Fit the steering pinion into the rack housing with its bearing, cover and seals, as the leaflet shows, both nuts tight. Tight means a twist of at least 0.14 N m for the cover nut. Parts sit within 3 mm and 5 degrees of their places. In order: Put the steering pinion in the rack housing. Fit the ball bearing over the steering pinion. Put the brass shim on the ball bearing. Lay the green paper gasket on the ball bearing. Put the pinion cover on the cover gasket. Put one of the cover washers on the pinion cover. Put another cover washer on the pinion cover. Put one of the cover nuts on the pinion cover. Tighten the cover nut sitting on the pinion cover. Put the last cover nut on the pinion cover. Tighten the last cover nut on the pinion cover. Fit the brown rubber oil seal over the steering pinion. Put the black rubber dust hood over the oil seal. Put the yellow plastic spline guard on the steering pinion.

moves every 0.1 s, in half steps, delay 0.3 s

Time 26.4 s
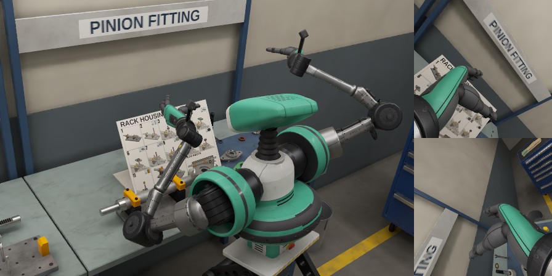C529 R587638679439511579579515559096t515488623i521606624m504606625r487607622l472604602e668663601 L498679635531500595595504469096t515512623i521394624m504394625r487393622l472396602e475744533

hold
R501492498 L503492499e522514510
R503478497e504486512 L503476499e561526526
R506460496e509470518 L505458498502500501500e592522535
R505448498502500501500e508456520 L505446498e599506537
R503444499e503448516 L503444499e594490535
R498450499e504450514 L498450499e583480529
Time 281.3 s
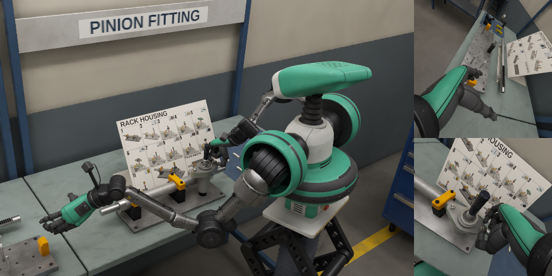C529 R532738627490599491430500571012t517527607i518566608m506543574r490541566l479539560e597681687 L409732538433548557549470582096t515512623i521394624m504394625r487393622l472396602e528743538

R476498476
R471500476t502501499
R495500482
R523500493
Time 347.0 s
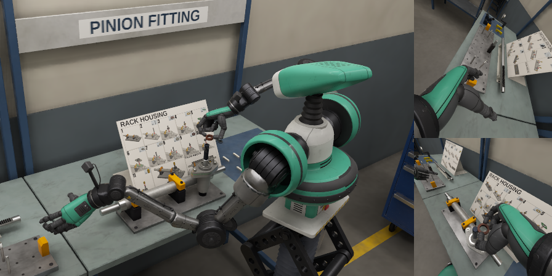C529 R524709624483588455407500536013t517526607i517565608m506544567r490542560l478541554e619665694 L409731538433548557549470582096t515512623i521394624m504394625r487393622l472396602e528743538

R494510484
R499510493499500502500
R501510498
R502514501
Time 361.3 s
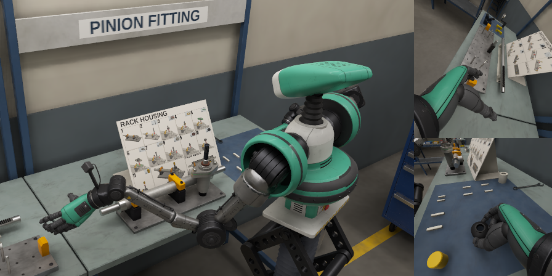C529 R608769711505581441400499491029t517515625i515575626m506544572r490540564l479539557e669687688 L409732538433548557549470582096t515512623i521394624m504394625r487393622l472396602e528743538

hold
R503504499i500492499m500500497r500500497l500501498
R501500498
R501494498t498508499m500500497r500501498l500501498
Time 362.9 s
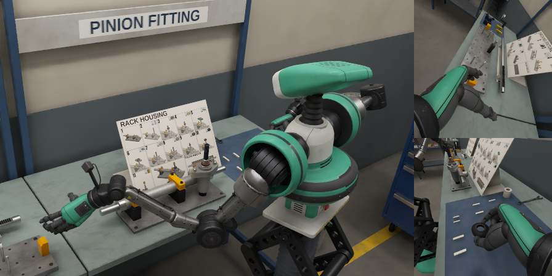C529 R603747692500581441400501500023t516519624i515570625m506544567r490542560l479540554e686678676 L409731538433548557549470582096t515512623i521394624m504394625r487393622l472396602e528743538

R440440414497514501500m500500497r500501498
R430442422497514501500t500508499r500501498
R422446430497512501500
R415448435497512501500
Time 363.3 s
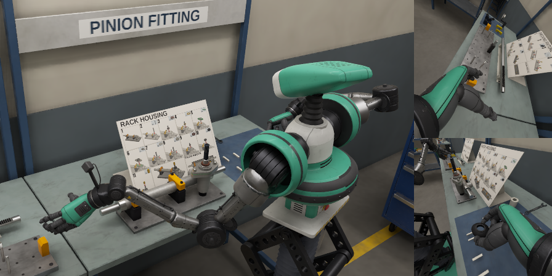C529 R595734673494580441401500510022t517520624i515569625m506544565r490543558l478541552e694675666 L409731538433548557549470582096t515512623i521394624m504394625r487393622l472396602e528743538

R408450441500512500500
R404452445500512500500
R400454450497512501500
R397454456497512501500
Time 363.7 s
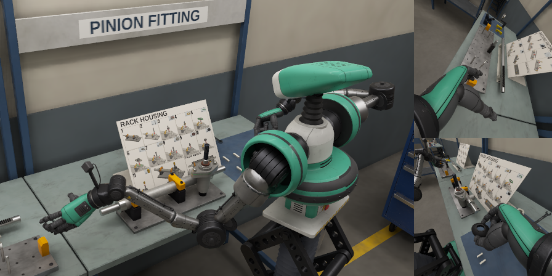C529 R578723659489580441402500519021t517520624i515569625m506544563r490543556l478541552e691674670 L409731538433548557549470582096t515512623i521394624m504394625r487393622l472396602e528743538

R396456457499512502500
R396456459499512502500e374528559
R396456457499512502500
R397458456500512500500
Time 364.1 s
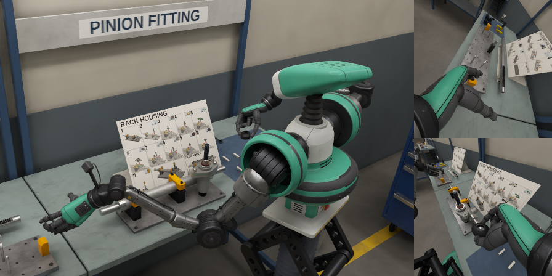C529 R560715650485579441403501525021t517520624i515569625m506544563r490543556l478541552e675679684 L409731538433548557548470582096t515512623i521394624m504394625r487393622l472396602e528743538

R407472449500510500500
R421486442500508500500
R447502443
R469512453e443502500
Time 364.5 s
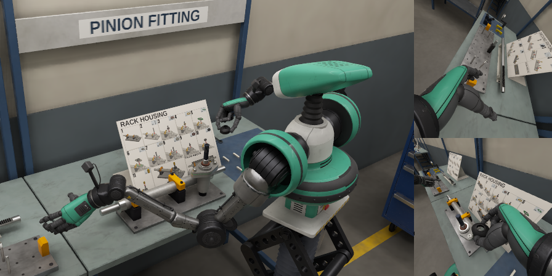C529 R537705640480579442405500533021t516520624i515569625m506544563r490543556l478541552e650684695 L409731538433548557548470582096t515512623i521394624m504394625r487393622l472396602e528742538

R487510475
R497504492t501505499i500495499
Rt501503500i500497500m500500502r500499501l500500501
Rm500500503r500499502l500499502
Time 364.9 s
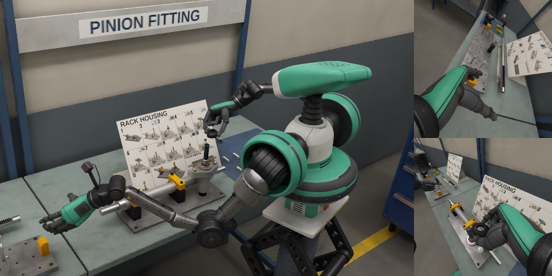C529 R527706630479579442406500535021t516520624i515569625m506544563r490543556l478541552e631685697 L409732538433548557548470582096t515512623i521394624m504394625r487393622l472396602e528743538

Rm500500504r500499503
Rr500499502l501499502
hold
hold
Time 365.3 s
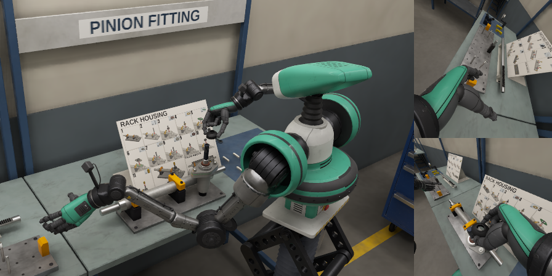C529 R527706630479579442406500535023t517519624i514570625m506544565r490542558l478541553e629685697 L409731538433548557549470582096t515512623i521394624m504394625r487393622l472396602e528743538

R500500500
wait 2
R496502489502500501500
R492504479
R488506468502500501500
R485506465
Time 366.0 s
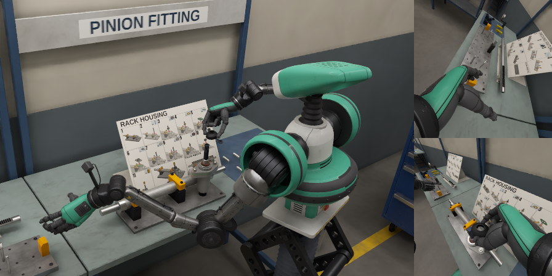C529 R526706630478579443406500535024t517519625i515571626m506544567r490542560l479540554e629685697 L409732538433548557549470582096t515512623i521394624m504394625r487393622l472396602e528743538

R487504466504500502500
R490504474
R494506484
R498510495
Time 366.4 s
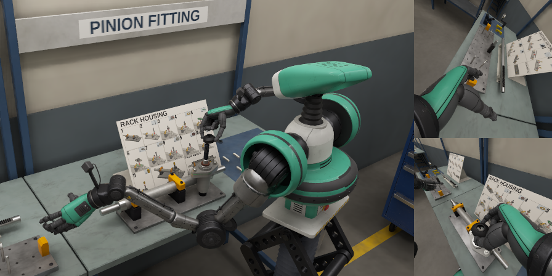C529 R524708623478580444406499535024t517519625i515571626m506544567r490542560l479540554e623686696 L409732538433548557549470582096t515512623i521394624m504394625r487393622l472396602e528743538

R500516500t499505499m500500501r500500501
R502524501
R503524499
R500520500
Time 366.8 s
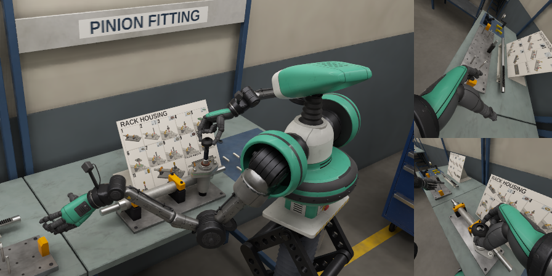C529 R522709621478580445406498535024t517519625i515571626m506544567r490542560l479540554e619687695 L409732538433548557549470582096t515512623i521394624m504394625r487393622l472396602e528743538

R500512500
hold
hold
hold
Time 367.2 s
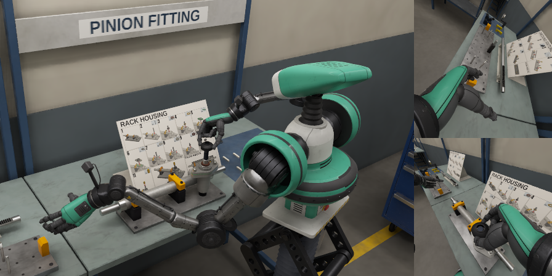C529 R523714621478580445406498535024t516518624i514571626m506544568r490542560l479540554e620689695 L409732538433548557549470582096t515512623i521394624m504394625r487393622l472396602e528743538

R500514500
R500532500
R500552500e507516499
R500562500e506522496
R500562500
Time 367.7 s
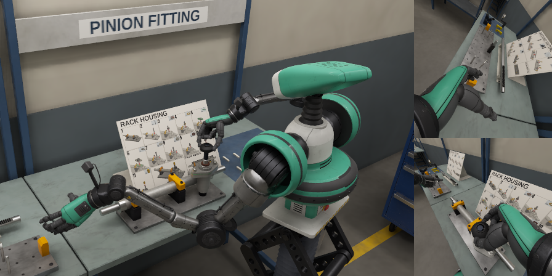C529 R523715621478580445406498535027t516517624i514573626m506544568r490542560l479540554e620690695 L409731538433548557549470582096t515512623i521394624m504394625r487393622l472396602e528743538

R503558499
R500538500500502500500
R499522502
R500508500
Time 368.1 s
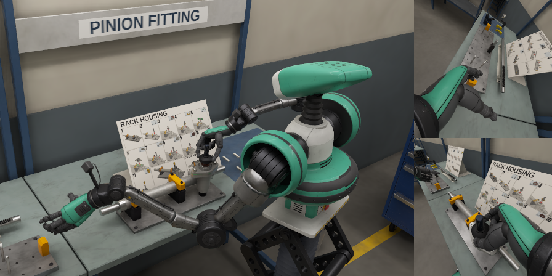C529 R523727621478580445406498535029t516516624i514574626m506544568r490542560l479540554e621694694 L409731538433548557549470582096t515512623i521394624m504394625r487393622l472396602e528743538

hold
Rt500510499i501490498
Rt500511499i501489498m500500499r500500499
Rt500512499i501488498m500500498l500501499
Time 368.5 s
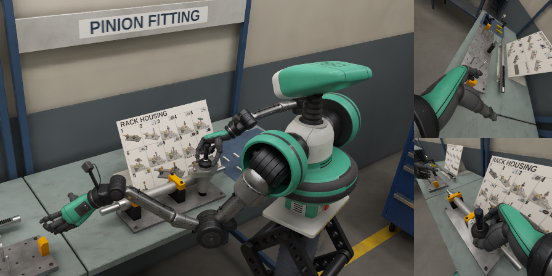C529 R523732621477580445407498536030t516515625i514575626m506544568r490542560l479540554e622697694 L409731538433548557549470582096t515512623i521394624m504394625r487393622l472396602e528743538

Rt501524496i503477495m500500499
R500506500t503540488i506462486
R500508500t505554477i510449474m500500499r499501498l500500499
R500512500m500500498l500500498
R500514500m500500497r500501498l500501498
R497520501i509448474r500501498
R497524501t503550478i510447474m500501498
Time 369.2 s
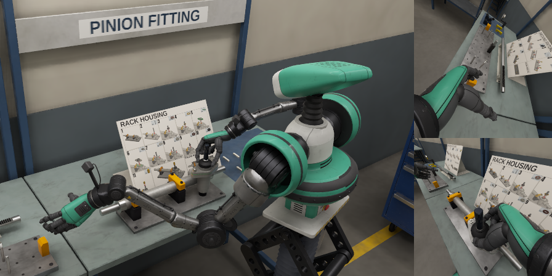C529 R523732621477580445407498536028t518516625i516574626m506544567r490542559l479541553e622698694 L409731538433548557549470582096t515512623i521394624m504394625r487393622l472396602e528743538

R497526503t503550477i510447475
R495526502
hold
hold
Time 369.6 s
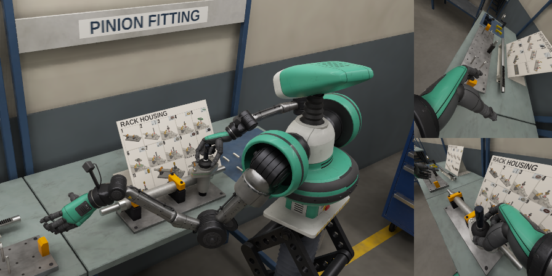C529 R523733620477580444406497535026t519519624i515576625m506544564r490543557l478542551e623698694 L410731538433548557549470582096t515512623i521394624m504394625r487393622l472396602e528743538

hold
R495508502
R495496502
R493492501
